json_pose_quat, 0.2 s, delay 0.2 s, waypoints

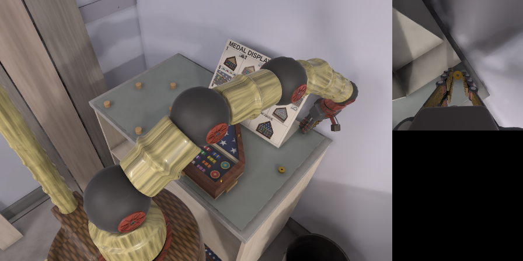R 848 -118 44, 19 26 -95, 83 -56 1, 23. Base. Camera -62 -291 909, 51 44 -74, 65 -76 0
{"arm": {"position": [0.848, -0.118, 0.044], "rotation": [0.073, -0.870, -0.466, -0.146], "gripper": 0.023}, "base": [0.000, 0.000, 0.000]}

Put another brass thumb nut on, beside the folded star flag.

{"arm": {"position": [0.780, -0.162, 0.075], "rotation": [0.073, -0.770, -0.625, -0.108], "gripper": 0.018}, "base": [0.000, -0.001, 0.000]}
